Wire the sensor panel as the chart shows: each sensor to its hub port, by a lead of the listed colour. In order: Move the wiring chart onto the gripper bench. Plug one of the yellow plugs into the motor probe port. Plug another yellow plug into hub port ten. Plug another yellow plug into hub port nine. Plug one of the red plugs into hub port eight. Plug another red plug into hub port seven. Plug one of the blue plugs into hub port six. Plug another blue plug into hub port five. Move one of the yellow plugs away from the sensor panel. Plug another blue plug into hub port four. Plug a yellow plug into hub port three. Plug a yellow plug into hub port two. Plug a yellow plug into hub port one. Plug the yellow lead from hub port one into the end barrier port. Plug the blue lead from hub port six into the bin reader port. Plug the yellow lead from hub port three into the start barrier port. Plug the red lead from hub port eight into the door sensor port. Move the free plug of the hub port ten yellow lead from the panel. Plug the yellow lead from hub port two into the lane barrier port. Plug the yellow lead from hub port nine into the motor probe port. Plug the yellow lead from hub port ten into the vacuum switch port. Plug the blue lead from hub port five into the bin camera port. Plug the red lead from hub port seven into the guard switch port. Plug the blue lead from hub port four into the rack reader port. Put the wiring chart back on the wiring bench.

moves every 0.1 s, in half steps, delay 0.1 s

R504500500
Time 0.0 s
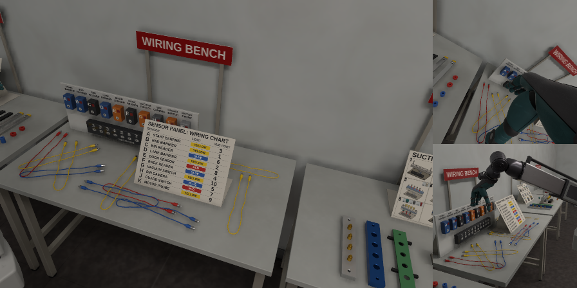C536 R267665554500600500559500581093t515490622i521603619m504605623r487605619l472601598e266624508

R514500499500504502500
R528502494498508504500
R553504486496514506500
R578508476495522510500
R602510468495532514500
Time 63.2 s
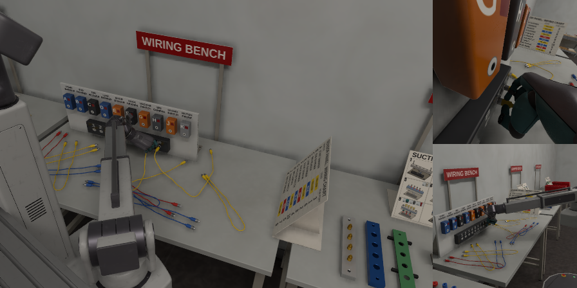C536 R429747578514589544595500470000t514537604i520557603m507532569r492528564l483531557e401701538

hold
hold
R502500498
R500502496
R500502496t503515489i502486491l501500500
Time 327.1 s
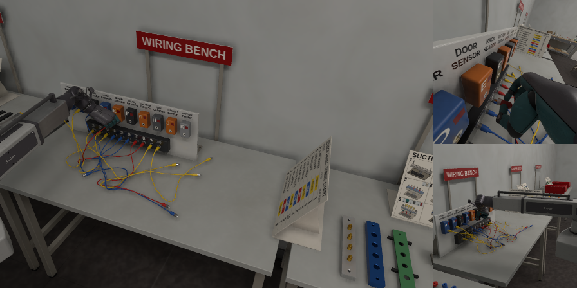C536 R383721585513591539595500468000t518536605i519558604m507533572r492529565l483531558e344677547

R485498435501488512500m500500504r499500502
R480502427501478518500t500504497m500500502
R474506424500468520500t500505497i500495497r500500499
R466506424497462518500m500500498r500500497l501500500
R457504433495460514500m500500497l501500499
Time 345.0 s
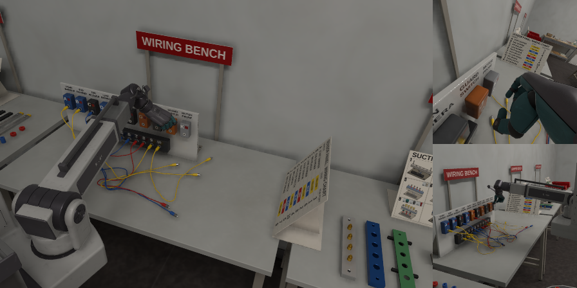C536 R454704563512593535595500468010t517527604i517568606m507536586r491531578l481532570e416662526

B513478500
B508487500
hold
hold
hold
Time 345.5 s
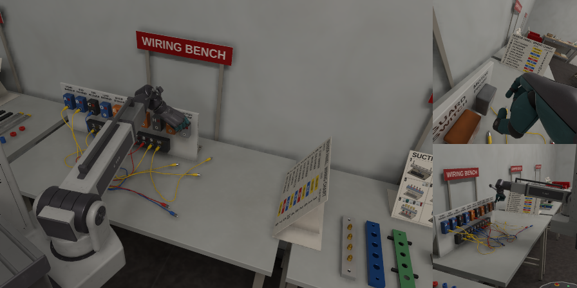C536 R467704562512593535595500468010t517527604i517568606m507536586r491531578l481532570e428662526

hold
hold
R508504495496492504500
R511508491490482507500
R519512486485468511500
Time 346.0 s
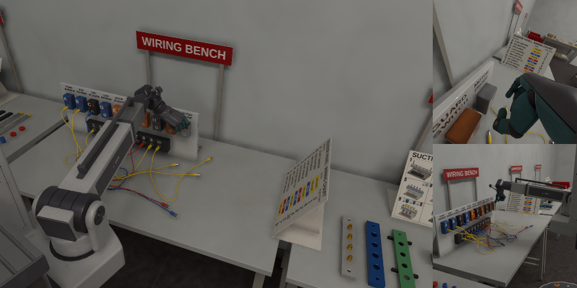C536 R466704561510593534595501470010t517527604i517568606m507536586r491531578l481532570e429662525

R527518480479456514500
R532522473473444516500
R532524469471434516500
R534526469473426514500
R534528471475424510500
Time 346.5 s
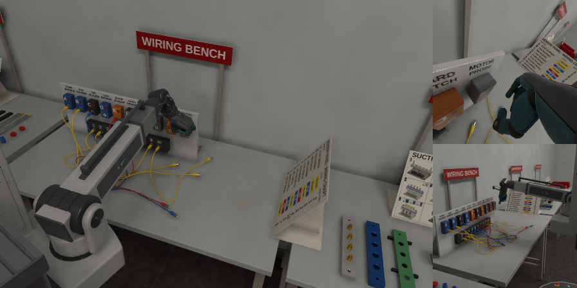C536 R471710555488598513599511512010t517527604i517568605m507536586r491531578l481532570e442662518

R538528475476422506500
R538526477478420504500
R536524479482420501500
R535524483484420499500
R531522490488420499500
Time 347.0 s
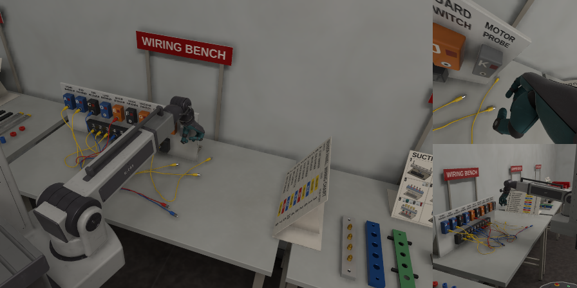C536 R480717548485597481566524571010t517527604i517568605m507536586r491531578l481532570e460664513

R530518496492418501500
R526516504498418500500
R525514514504418502500
R522516522510420499500
R522520528516420497500
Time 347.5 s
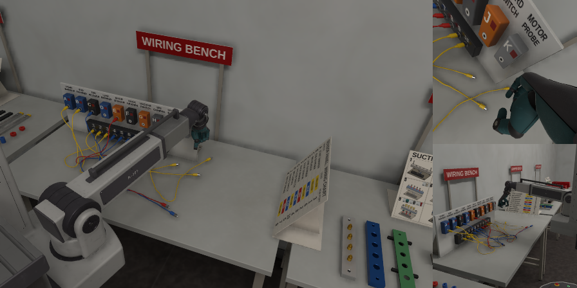C536 R488722547505596472500528596010t517527604i517568605m507536586r491531578l481532570e475668514

R524530528522422494500
R528540528528424494500
R532552526532426496500
R532558528536428497500
R529560532538432499500
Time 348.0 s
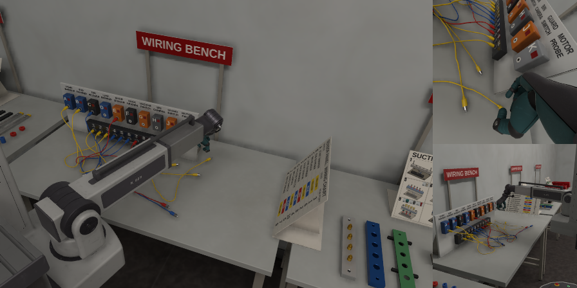C536 R495731556520598503436511576010t517527604i517568606m507536586r491531578l481532570e490678516

R525556538538438503500
R519550541535450505500
R515540539531462508500
R512528531523474506500
R510516521514484505500
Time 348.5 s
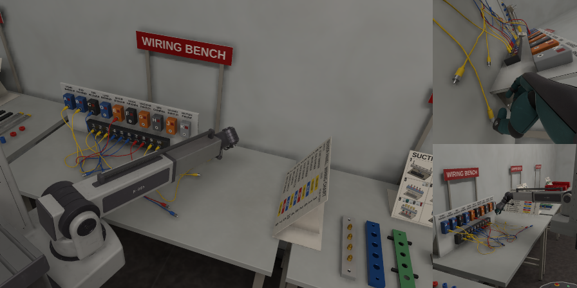C536 R500744567506591542407490534010t517527604i517568605m507536586r491531578l481532570e508697522

R505508510508494503500
hold
R502500500
hold
hold
R502504504498506498500
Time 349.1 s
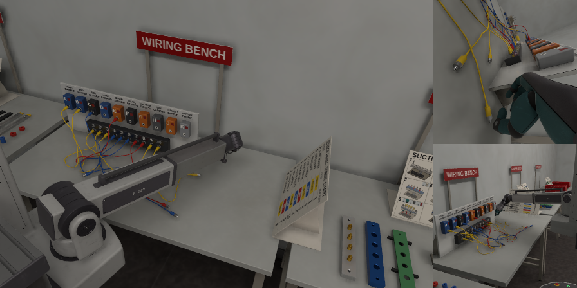C536 R501747570501587549405486527010t517527604i517568605m507536586r491531578l481532570e511702524

R502510506498516496500
R503518510496528494500
R503524514495540492500
R503530518493548490500
R502534520493550489500
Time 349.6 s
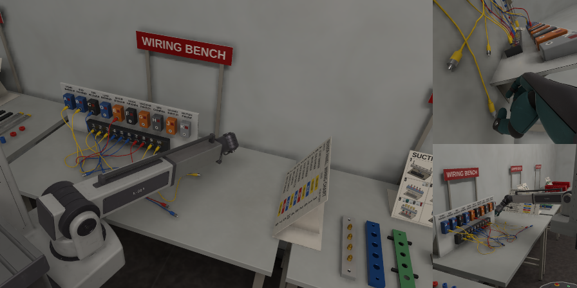C536 R502750572513589545411490545010t517527604i518567605m507536586r491531578l481532570e506703522

R501534518495544488500
R501530514495534490500
R501528510498522494500
R498526504500512496500
R500522500
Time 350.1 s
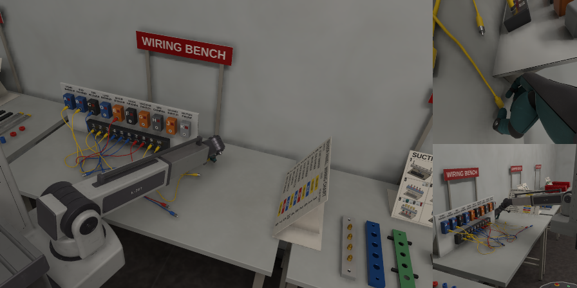C536 R503759576533589532432499573010t517527604i517568605m507536586r491531578l481532570e493708523

R502518500t500502500i500498499
Rt500505500i501495499
hold
hold
Rt500502500i500496500
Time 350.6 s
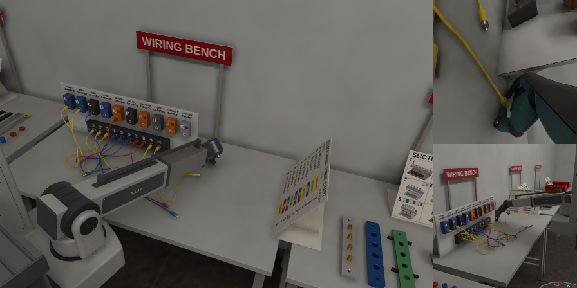C536 R503762576534588532433499575005t517531604i518565604m507536586r491531578l481532570e492711523

hold
Rt500502500i500496500
Rt500503500i500496500
Rt500503500
Rt500501500i500499500
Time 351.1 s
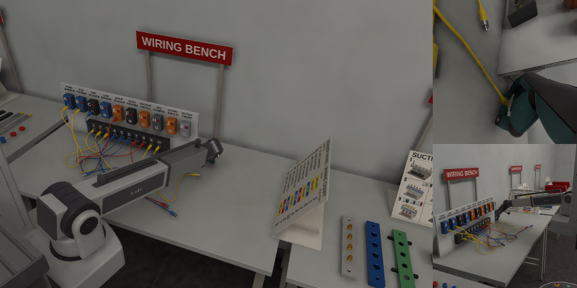C536 R503762576534588532433499575000t517534604i519561604m507536586r491531578l481532570e492711523

Rt500500499i500498500l501500500
Rt501503497i501496498m500498496r500499496l502499497
Rt501503498l502499496
Rt501504498i501495498m500498496r500499496
Rm500498496r500499496l502500496
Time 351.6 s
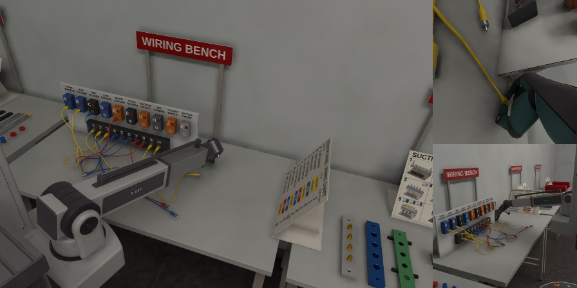C536 R503762576534588532433499575000t518535603i519560603m507535584r492530575l482531568e492711523

Rm500498496r500499496l502500496
Rm500499496r500499496
Rm500499496r500499496l501499496
R500502498m500499496r500499496l500499496
R500498498m500499496r500499496
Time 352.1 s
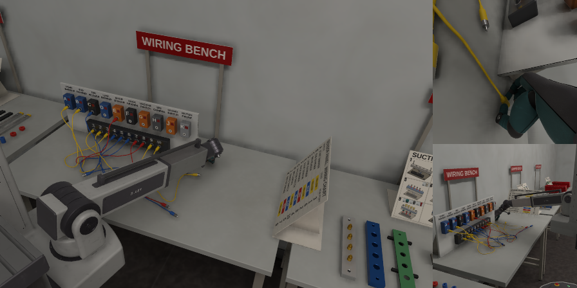C536 R503762576535588532433499575000t518536603i519560603m507533577r492529570l484530561e492711523

R500494498m500499496r500499496l500500498
R500494498
Rt499501499i500497499m500501498r500500497l500501500
Rt499502499i500496499r500501498
R500498500i501496498
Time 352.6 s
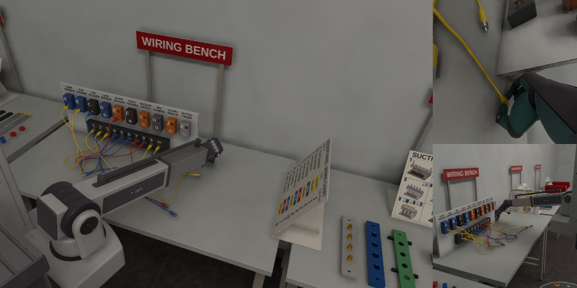C536 R503761576535588532433500574000t518536604i519560604m507532573r492528566l483530558e492710522

Rt500503498i501495497m500500499r500501498
R498486494m500500498l501500500
R495472488r499500497
R495458484
R499448482
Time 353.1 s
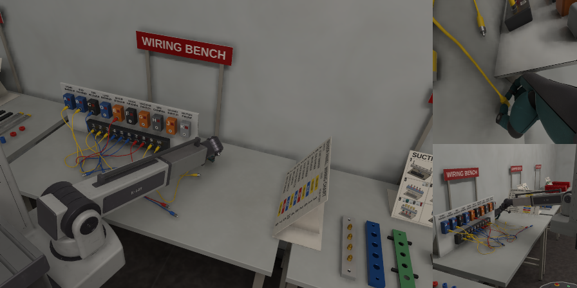C536 R503757574535588532433499574000t518536604i519560604m507532571r492529565l483531557e492708521

R509436481502500498500
R523424480504502498500t500502499i500497499
R534420475506502498500t500501499m500500503r500501500l501500503
R542422471506502496500t500502499m500500504r500501501
R551434462506502496500t500502498i501496498
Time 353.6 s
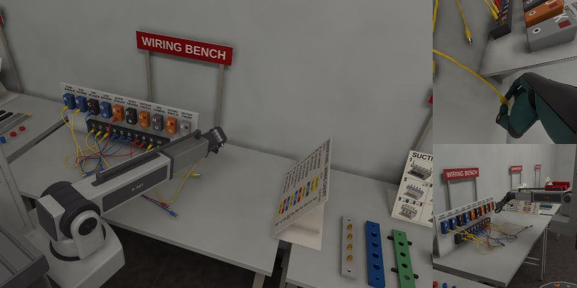C536 R508738569537587534434498575000t518536604i519560604m507532572r492529565l483531558e493693515

R559450453504504498500t500503498m500500501
R564476447502506500500i501495497m500500499r500500497l501500500
R566502447500506500500i501496498m500500498
R558530451496506500500t500502499
R549552458494504502500t500501499i500498499m500500501r499500499l500500502
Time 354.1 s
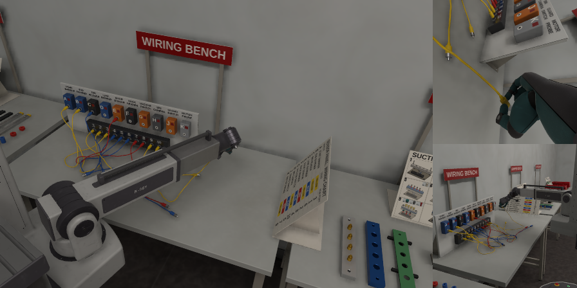C536 R523731556539585535437497578000t518536604i519560604m507532572r492529565l483531558e504685503

R537568465494504504500m500501503r499500502l500500503
R530576470494504502500m500501504l501501504
R522570474494504502500m500501504r500501502l501501504
R518560479496504502500i501496498
R513546485m500500501r500500499l501500501
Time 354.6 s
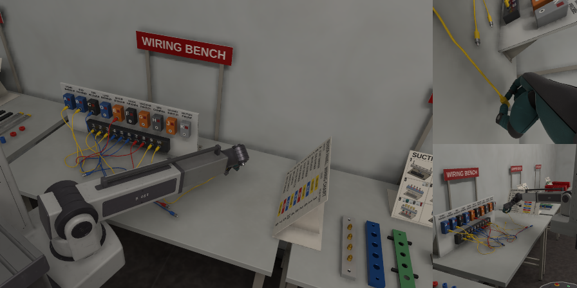C536 R532749547538588529440499580000t518536604i519560604m507533576r492530569l483531561e513699497

R505534492i501497498r500500499l501500501
R502526496498500500500i500497499
R502522500m500500501l500500502
R500522502
R498524504
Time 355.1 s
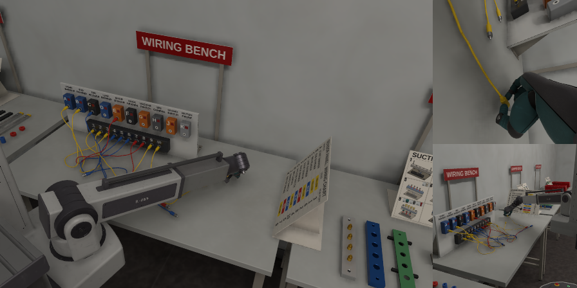C536 R533758545538588528440500580000t518535604i519560604m507533577r492530569l483531562e515706496

R500522502r499500500
R502518502t500500499
R502512500t500500499i500499500r500499500
Rt500499500i500501500r501500500l500500499
R500504500
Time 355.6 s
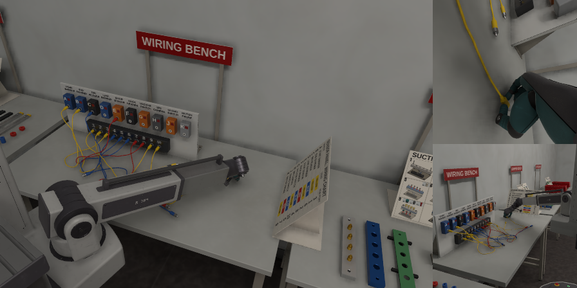C536 R533762546538588528440500580000t518535604i519560604m507533578r492529570l482531563e515710497

Rt500499500
Rt500499500i500502501
Rt500497500i499504501l500500501
Rt500493501i499508502m500500502r499500501l500500502
Rt500493502i498510502m500501503r499501505l500501505
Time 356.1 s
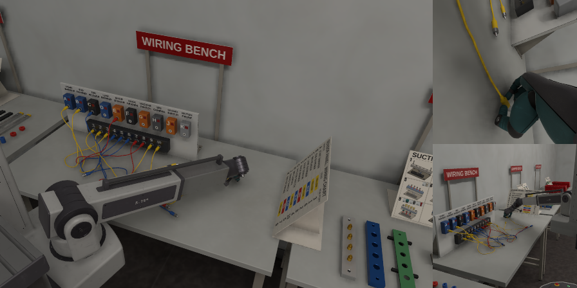C536 R533762546538588528440500580000t518532604i519561603m507533578r493530570l482531562e515711496

Rt500496500i499510502m499502505r499500505l500501506
R502504502i499508502m499503505r500500505l500501506
Rt500499499m499501503r500501503
Ri499504502m500501503r500501502
R500504502t499500500l500501502
Rt500501500m500501502r499500501
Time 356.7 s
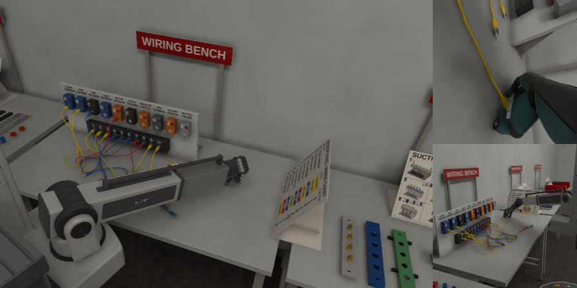C536 R533762546537588528440500580011t517527604i517570605m506536585r492531577l482532570e515711496

R498498502i499502502m500501502
R498492500
R496478498i500500501m500500501
R494464496i500497499
R490454495i501496499
R487450493
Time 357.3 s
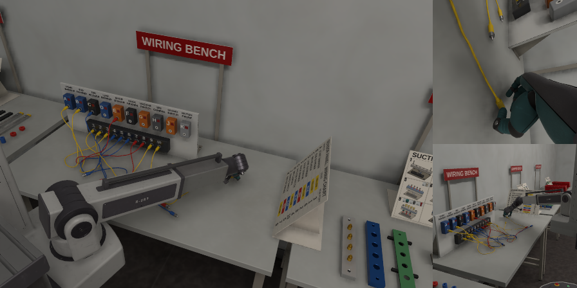C536 R532757545538588528440500580011t517528604i517571606m506536587r491531578l481532570e513707496

R489452491
R493460492
R498476496
hold
R502500500
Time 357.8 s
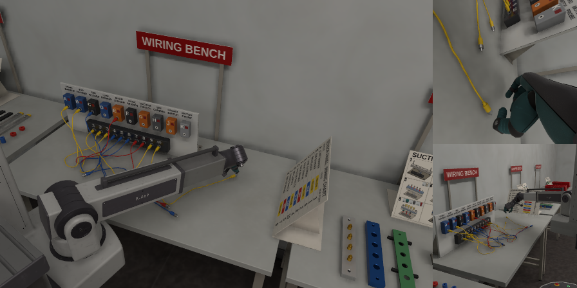C536 R530746543538588528440500580010t518528604i518568606m506536587r491531578l481532570e511697494

hold
hold
R496500500496506502500
R492498499492514507500
R484494499489526511500
R478492498485538515500
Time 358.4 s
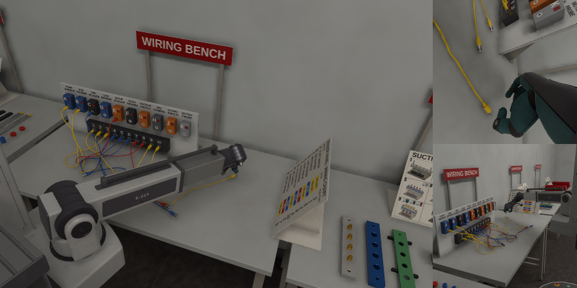C536 R529746543537590524444501583010t518528604i518568606m506536587r491531578l481532570e509696495

R470492498481550520500
R466490501480560522500
R464490499484568523500
R462490497488574523500
R460492497490576523500
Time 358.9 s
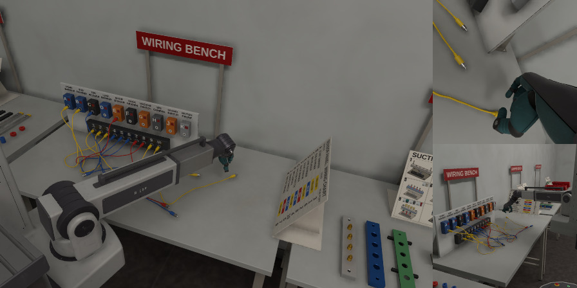C536 R520744542524597494488509599010t518528604i518568606m506536587r491531578l481532570e497690500

R460494497494576521500
R460498499497578518500
R458498501499578518500
R460500501501580516500
R464500497505580514500
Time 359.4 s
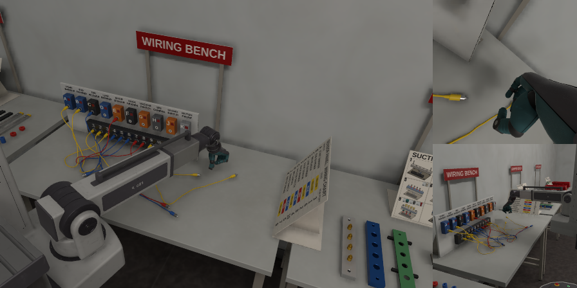C536 R508743540495598482553518583010t517528604i518568606m506536587r491531578l481532570e483687505

R466502497507580511500
R466504497509580509500
R464504497508580505500
R464504497510580503500
R464504499512580501500
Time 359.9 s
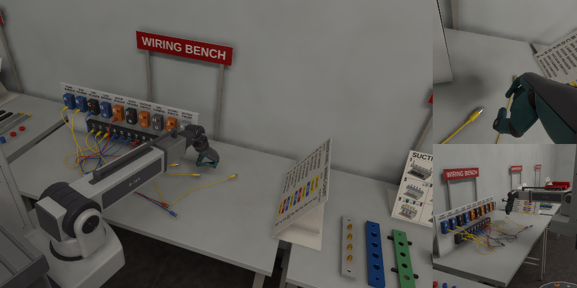C536 R498743540478598500594521526010t518528604i518568606m506536587r491531578l481532570e470687508

R464504499512580499500
R464502501512580495500
R464504501511580493500
R462506501513580489500
R462508503513578485500
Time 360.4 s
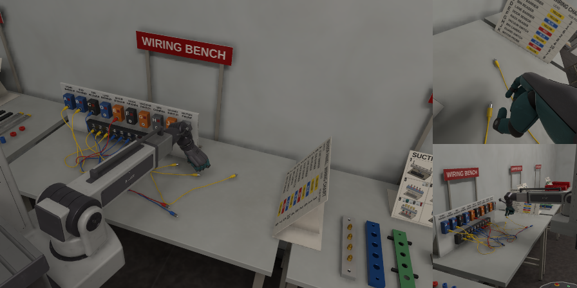C536 R488744540491596525588519458010t517528604i518568606m506536587r491531578l481532570e455689514

R462510503511574483500
R464512503507570481500
R470512502505560482500
R476510504503548482500
R482508503503534488500
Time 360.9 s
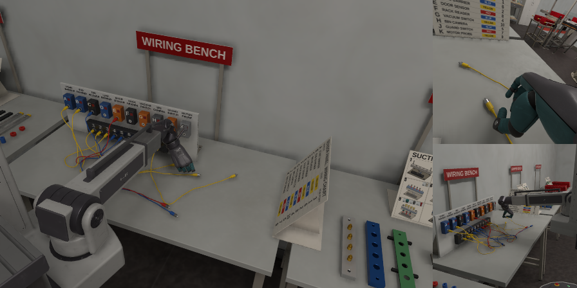C536 R480746540526592529548514413010t518528604i518568606m506536587r491531578l481532570e442694525

R490506503501522492500
R496502500500512496500
hold
hold
hold
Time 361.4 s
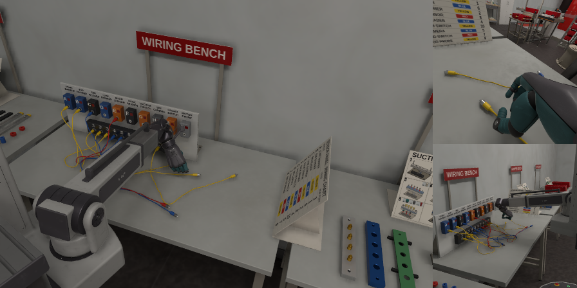C536 R477747540538589524531512406010t518528604i518568606m506536587r491531578l481532570e439697530

hold
hold
R504502502
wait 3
R514512505
R527528512
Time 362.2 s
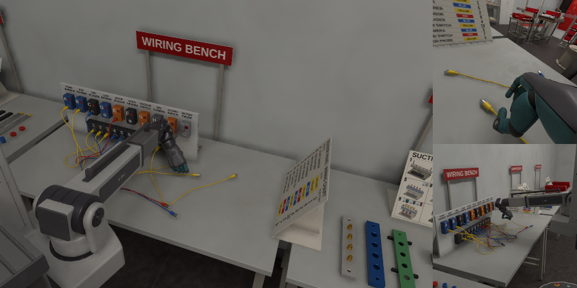C536 R477747541538589524531512406010t517528604i518568606m506536587r491531578l481532570e439697530

R539542515
R543548513500502500500
R535546509
R522540504
R510532501
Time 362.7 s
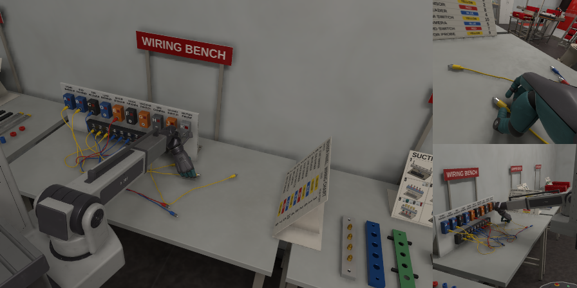C536 R486759544539589524530512405010t518528604i518568606m506536587r491531578l481532570e447706534

R504524500
R502514500
Ri499501501
Rt500502500i499498501
Rt500503500i500497501
Rt500504500
